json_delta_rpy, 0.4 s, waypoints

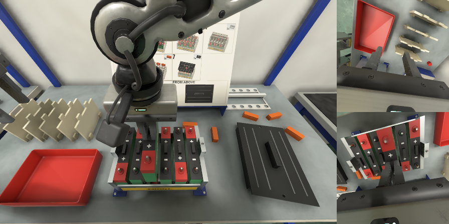R 279 43 175, 0 0 -100, -2 100 0, 8. L 320 342 217, 0 0 -100, 99 15 0, 50. Base. Head 0 49. Camera 119 0 432, 66 0 -75, 0 -100 0

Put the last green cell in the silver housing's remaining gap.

{"right": {"position": {"x": 0.1, "y": -0.8, "z": -32.7}, "rotation": {"roll": -0.1, "pitch": 0.0, "yaw": 0.1}, "grip": 0.00}, "left": {"position": {"x": -0.4, "y": -0.1, "z": 0.2}}, "base": {"forward": -0.1, "left": 0.0, "turn_left": 0.0}}
